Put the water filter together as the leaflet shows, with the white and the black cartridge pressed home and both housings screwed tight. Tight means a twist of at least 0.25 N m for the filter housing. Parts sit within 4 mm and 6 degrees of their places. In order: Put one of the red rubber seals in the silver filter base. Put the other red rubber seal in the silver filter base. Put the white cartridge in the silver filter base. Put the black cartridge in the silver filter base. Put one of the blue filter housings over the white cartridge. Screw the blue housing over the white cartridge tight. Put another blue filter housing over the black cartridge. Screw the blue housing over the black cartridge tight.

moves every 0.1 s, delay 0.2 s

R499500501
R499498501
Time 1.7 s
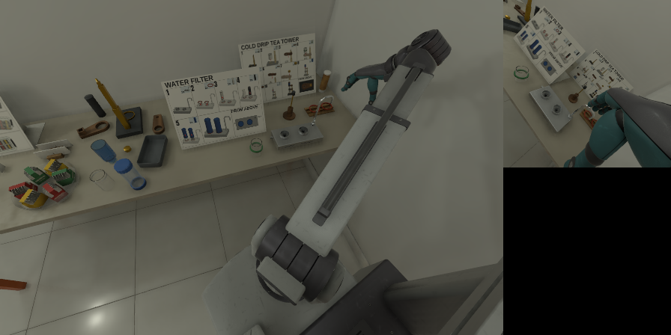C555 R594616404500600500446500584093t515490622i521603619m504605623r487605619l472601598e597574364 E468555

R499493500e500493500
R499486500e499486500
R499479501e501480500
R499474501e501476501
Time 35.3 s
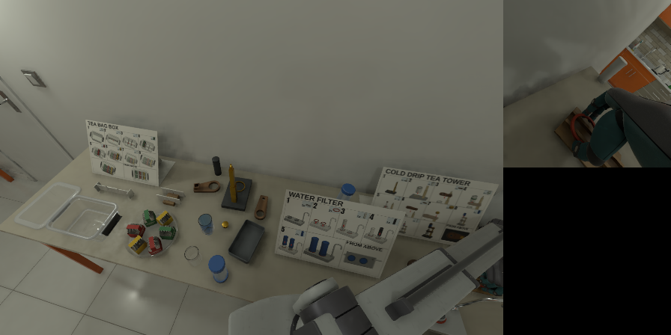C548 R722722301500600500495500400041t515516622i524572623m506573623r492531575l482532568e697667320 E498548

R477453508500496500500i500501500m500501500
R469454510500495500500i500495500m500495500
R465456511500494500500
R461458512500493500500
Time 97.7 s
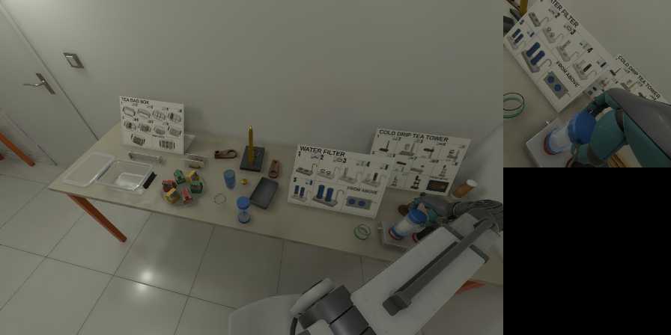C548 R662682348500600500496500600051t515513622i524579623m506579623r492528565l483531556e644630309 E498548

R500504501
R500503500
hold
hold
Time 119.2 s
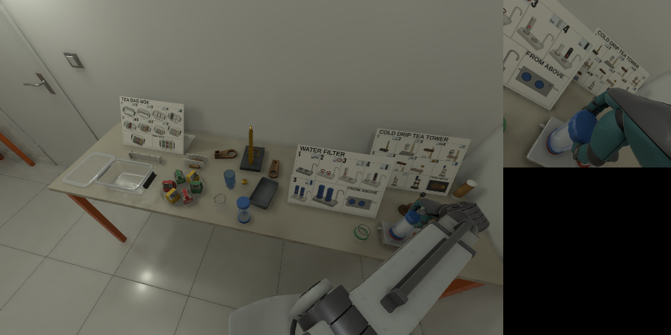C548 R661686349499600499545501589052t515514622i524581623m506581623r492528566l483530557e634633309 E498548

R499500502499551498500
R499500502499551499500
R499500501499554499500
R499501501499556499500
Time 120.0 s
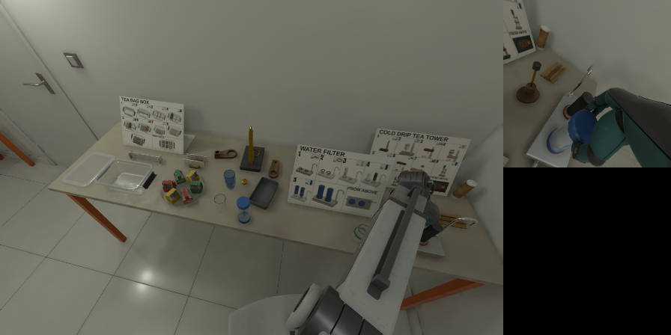C548 R661686348500600502589501455052t516514622i524582623m506581623r492529564l483531557e617633336 E498548

R499500501499556501500
R500500501499550501500t501509499i499494500m500495499
R500500501499529501500t500502500i500499500m500499500
R500500501499510501500t499500500i500501500m500501500r500500501
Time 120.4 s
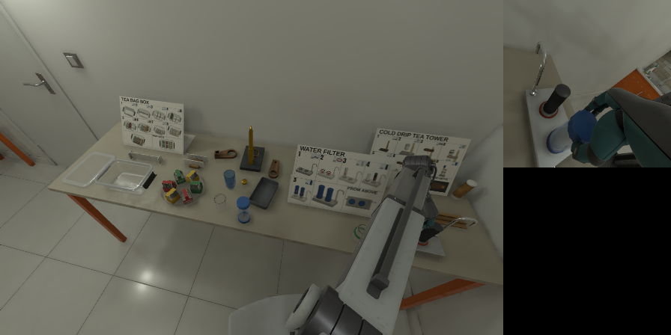C548 R661686349501600501529501404052t516514622i524581623m506580623r492529564l483531557e630633354 E498548

R499500501i500501500m500501500r500500501
Rt501500500i500501500m500501500r500500499
Rt500499500i500501500m500501500r500500499
Rt500496500i500504500m500504500
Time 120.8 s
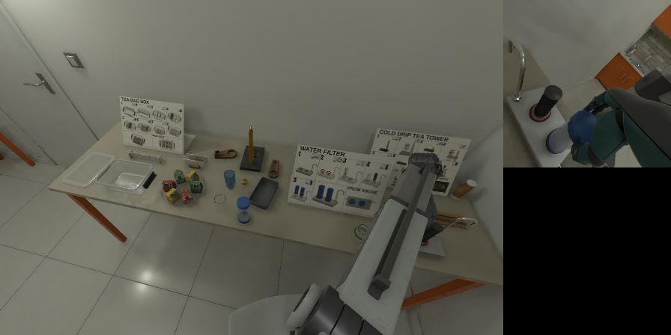C548 R661686349500600500512500401056t515512622i524583623m506582623r493529565l483531557e637634357 E498548

Rt500495500i500505500m500505500r500500503l500501504
Ri500503500r499501507l500500505
Rr499501505l499501509
Rr499500503l500500505
Rr500501503
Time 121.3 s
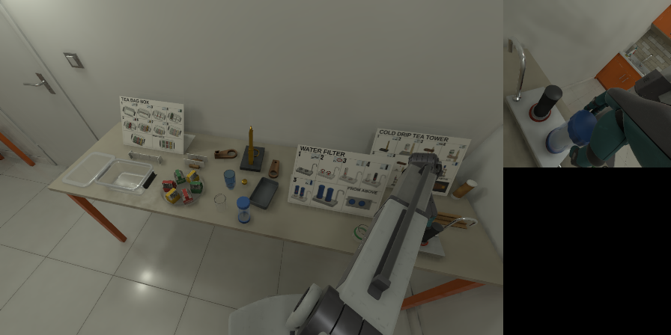C548 R661686349500600500512500401065t515508622i524588623m506587623r492529568l483531560e637634357 E498548

Rr500501503l500501502
Rr500501503l500501502
Rt500501500r499501503l500501502
R500500501500494500500r499501503l500501505
R500500501500474500500
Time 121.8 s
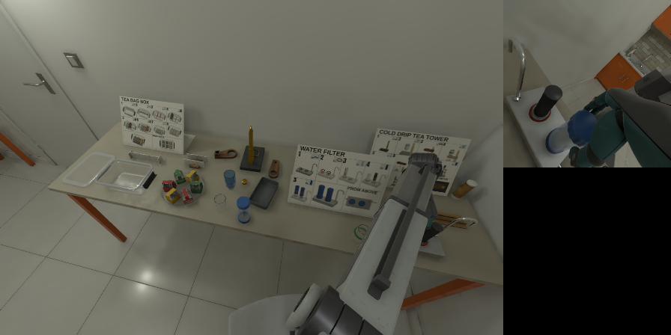C548 R661686349500600500512500401066t515507622i524588623m506587623r492531575l482532566e637634357 E498548

R499500500500455500500r500500501l500500502
R499500500500447499500l500500501
R499500500500446499500
R499500501500446499500
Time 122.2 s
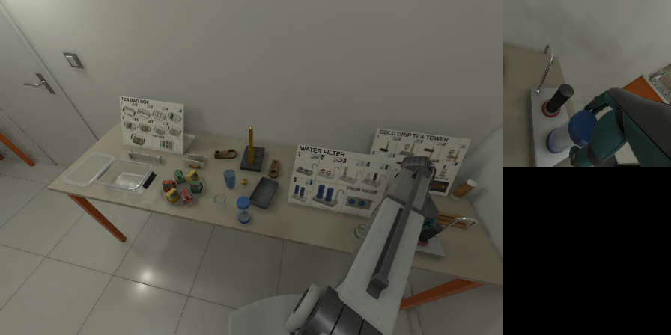C548 R661686348499600500554501416065t515508622i524588623m506587623r491531578l482532570e629633353 E498548

R499500501500446499500
R500499501501445499500
R500499501501445500500
R499499500501446500500
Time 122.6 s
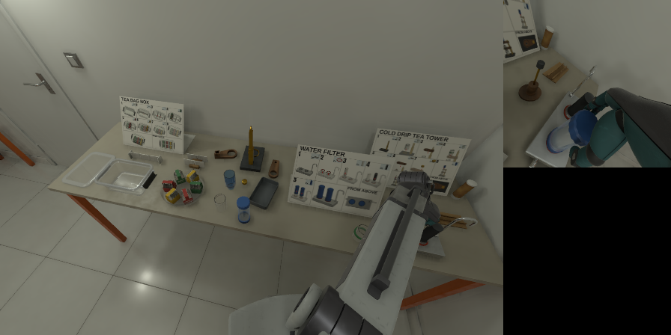C548 R661686349499600499598501479065t515508622i524588623m506587623r491531578l482532570e617633336 E498548

R499500500501447499500
R500499501502447499500
R501499501502448500500
R502499501501447500500
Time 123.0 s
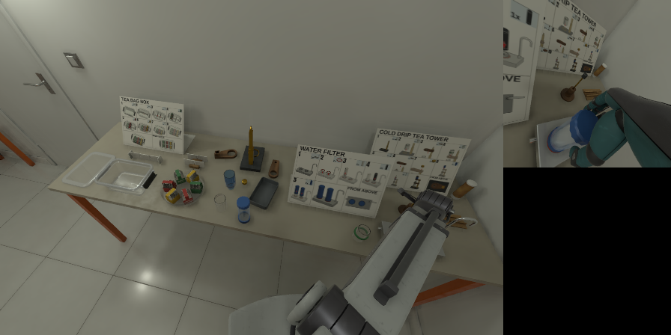C548 R661686349500600498584501555065t515508622i524588623m506587623r491531578l482532570e619633318 E498548

R501499501501446500500
R500499501501446501500
R500499501501446501500
R500499501501445501500
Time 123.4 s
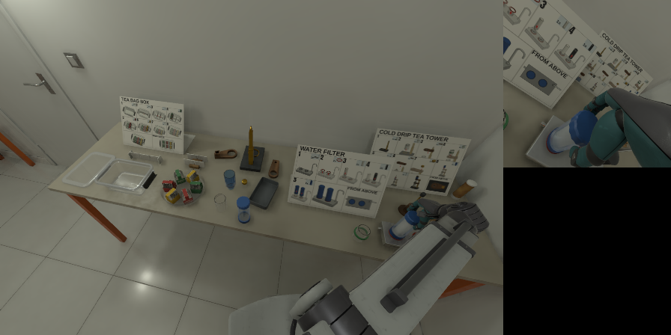C548 R661686349501600499521501598065t515508622i524588623m506587623r491531578l482532570e634633309 E498548

R500499501501446502500
R500500501500445502500
R501500501499445501500
R501500501499445501500
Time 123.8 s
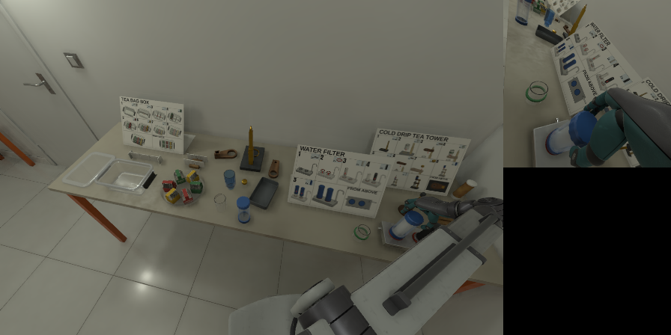C548 R661686349501600500446500584065t515508622i524588623m506587623r491531578l482532570e654633314 E498548

R500500501499451501500
R500499502499470501500
R500499502499489501500
hold
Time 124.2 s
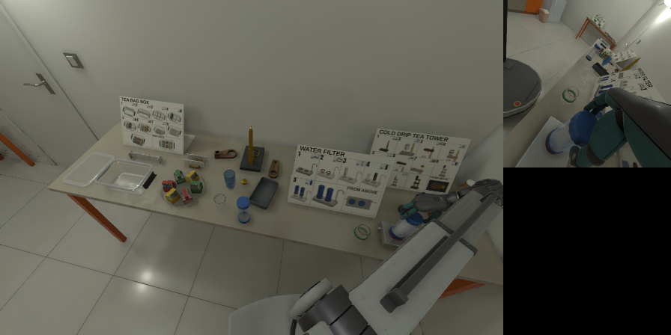C548 R661686349501600501404501526065t515508622i524588623m506587623r491531578l482532570e667634330 E498548

R499500501t500502500i500498500m500498500
Rt500506500i500494500m500495500
Rt500509500i500492500m500491500
Rt500509500i500496500m500495500
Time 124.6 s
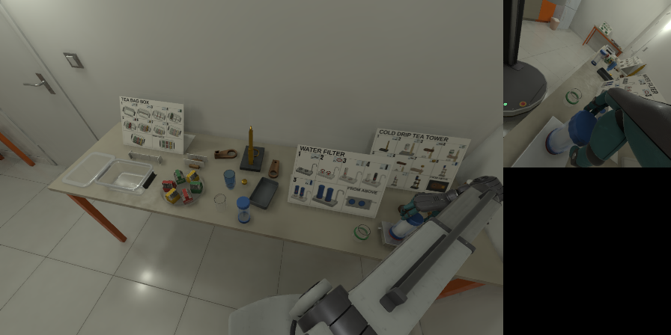C548 R661686349500600500403500522063t515509622i524586623m506586623r491531578l482532570e668634333 E498548

Rt500498500i500501500m500495500
Rt500504499i499496500m500496499r500500499
Rt501516497i499490500m500491498r500499496l501499497
Rt502528493i499485499m500485496l502499496
R500500501500505500500t502528493i499485499m500485496r500499496
R500500501500525500500t502530492i498483498m500483496r500499496l502500496
